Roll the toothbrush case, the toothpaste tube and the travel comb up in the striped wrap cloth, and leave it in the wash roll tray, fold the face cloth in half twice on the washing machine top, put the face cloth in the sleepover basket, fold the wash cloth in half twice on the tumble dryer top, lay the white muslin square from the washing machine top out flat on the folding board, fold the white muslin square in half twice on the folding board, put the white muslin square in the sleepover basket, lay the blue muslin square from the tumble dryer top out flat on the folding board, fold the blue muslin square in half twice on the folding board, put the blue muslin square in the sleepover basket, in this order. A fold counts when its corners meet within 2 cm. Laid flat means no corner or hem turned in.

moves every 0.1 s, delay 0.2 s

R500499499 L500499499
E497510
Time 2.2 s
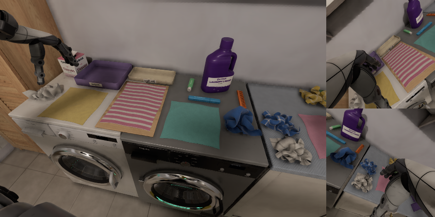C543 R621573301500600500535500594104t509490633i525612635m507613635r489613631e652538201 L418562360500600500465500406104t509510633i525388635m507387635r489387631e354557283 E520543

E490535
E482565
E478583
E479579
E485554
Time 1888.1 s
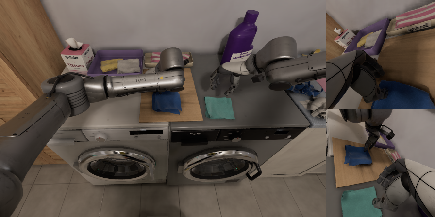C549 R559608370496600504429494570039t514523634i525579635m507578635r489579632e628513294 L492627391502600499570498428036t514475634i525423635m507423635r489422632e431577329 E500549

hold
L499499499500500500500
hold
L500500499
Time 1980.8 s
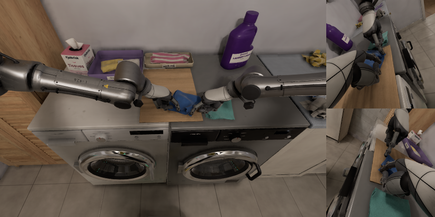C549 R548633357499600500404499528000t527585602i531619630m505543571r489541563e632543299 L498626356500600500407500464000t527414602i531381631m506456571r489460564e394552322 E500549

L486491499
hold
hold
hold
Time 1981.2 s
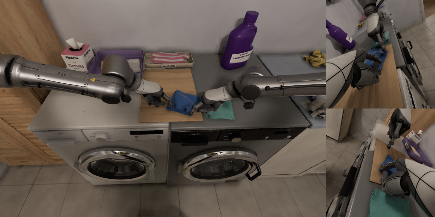C549 R548633357499600500404499528000t527585602i531618631m505543571r489541563e632543300 L491622356501600500407500464000t527414602i531381631m506456571r489460564e387546318 E500549

hold
R500498498
R500496498 L499499499
R500495498
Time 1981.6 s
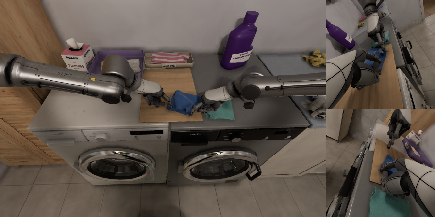C549 R548633357499600500404499527000t527585602i531619631m505543571r489541563e632543300 L491622356500600499407500464000t527414602i531381631m506456571r489460564e387545318 E500549

R500495498
R500494498i500501500
R501493498
R508490498
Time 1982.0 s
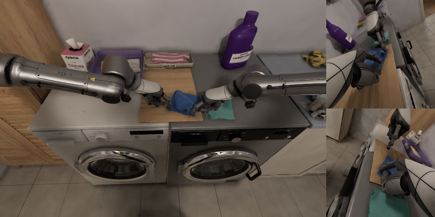C549 R549631357500600500404500528000t527585602i531618631m505543571r489541563e632542299 L491622356500600499407500464000t527414602i531381631m506456571r489460564e387545318 E500549

R516487498
R520485498
R521485498
R521485499
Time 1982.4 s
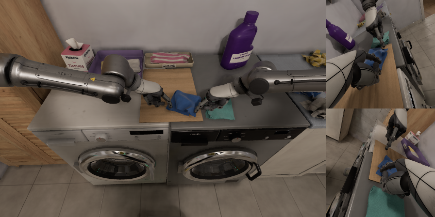C549 R553627356500600501404500528000t527585602i531619631m505543571r489541563e634540296 L491622356500600499407500464000t527414602i531381631m506456571r489460564e387545318 E500549

R519485500
R511491499
hold
R500499499
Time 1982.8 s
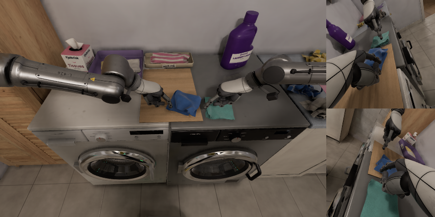C549 R562621356500600501404499528000t527585602i531619631m505543571r489541563e638537290 L491622356500600499407500464000t527414602i531381631m506456571r489460564e387545318 E500549

hold
R501498499 L500499499
R509492501500504500500 L502495500501501500500
R518485503500509500500 L505491502501502500500
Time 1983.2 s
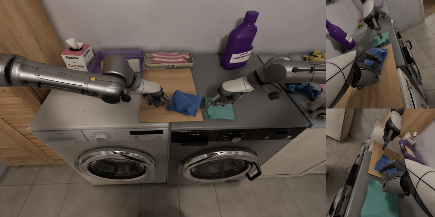C549 R562621356500600500404500527000t527585602i531619631m505543571r489541563e638536289 L491622356500600499407500464000t527414602i531381631m506456571r489460564e387545318 E500549

R522481503500512500500e506486486 L507488503500502500500
R522481503500512500500 L508488504500502500500
R522482504500511499500 L507488505
R521482504500511499500 L506488505500501500500
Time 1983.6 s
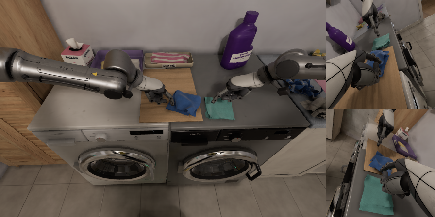C549 R570615358500600500408500540000t527585602i531619631m505543571r489541563e641532284 L493618358500600500406500467000t527414602i531381631m506456571r489460564e389543319 E500549

R522482504500512500500 L506488504500502500500
R521483503500511500500 L506489503
R512489501500507500500 L504492502
R503495500
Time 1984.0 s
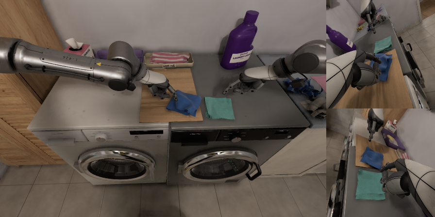C549 R580608360500600500416500555000t527585602i531619631m505543571r489541563e643528277 L496613360500600500405500469000t527414602i531381631m506456571r489460564e392539321 E500549

hold
hold
hold
hold
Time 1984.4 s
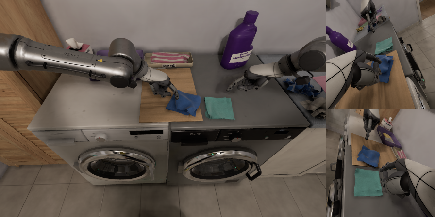C549 R582606360500600500419500558000t527585602i531619631m505543571r489541563e644527275 L497612361500600500405500469000t527414602i531381631m506456571r489460564e393538321 E500549

hold
L499499498
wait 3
Lt499502503m500500499
Lt496515516i498502502m500502511r500502505
Lt491540530i496504503m500490541r500501529
Lt484578529i494509504m500455560r499478558
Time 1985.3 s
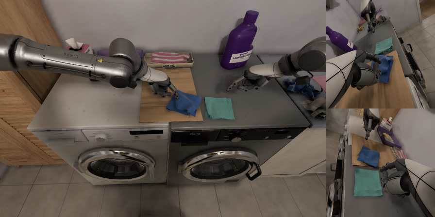C549 R582606360500600500419500558000t527585602i531619631m505543571r489541563e644527275 L497612360500600500405500469000t527415602i531381631m506456571r489460564e393538321 E500549

Lt487570517i496505502m501432549r499441559
Lt492548503m501444522r500436536
Lt496525497r501457509
Lt498514497m500490500r501483499
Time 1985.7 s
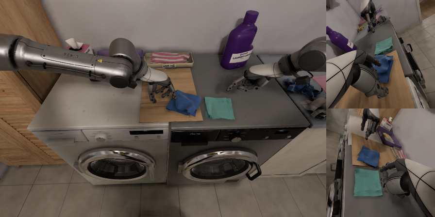C549 R582606360500600500419500558000t527585602i531619631m505543571r489541563e644527275 L497612360500600500405500469065t513484637i525388635m506417632r488439623e393538321 E500549

Lr500487498
Rt499498503
Rt496486515i498498501m500498511r500498505
Rt491461530i496496502m500511541r500496526
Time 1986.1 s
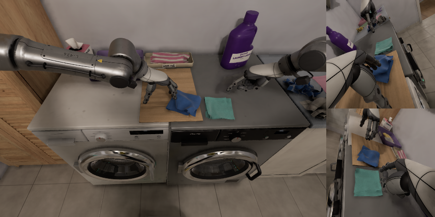C549 R582606360500600500419500558000t527585602i531619631m505543571r489541563e644527275 L497612360500600500405500469104t509509633i525388635m506388636r489393632e393538321 E500549

Rt484422530i494492504m501545560r499528561
Rt487430518i496492504m501568550r498567561
Rt492451502i498497501m501556522r500567537
Rt496474495r501540507
